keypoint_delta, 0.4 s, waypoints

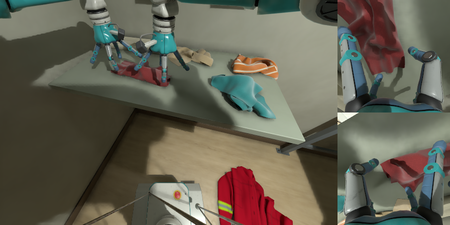R -23 231 374, -7 100 2, -11 -3 99, 85, tips 0 -49 123, 92 0 112, 0 49 123, -92 0 112. L -207 234 446, 5 100 -1, 14 -2 -99, 82, tips 0 48 124, 95 0 109, 0 -47 123, -96 0 109. Base. Head 0 52. Camera 1053, 0 79 61, 100 0 0

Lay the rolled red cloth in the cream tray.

R502539501500499493509502503t500500500i504500496m500500500r496500496 L497536508487500494512500505t500500500i502500498m500499500r500500500 B500500500 E499500
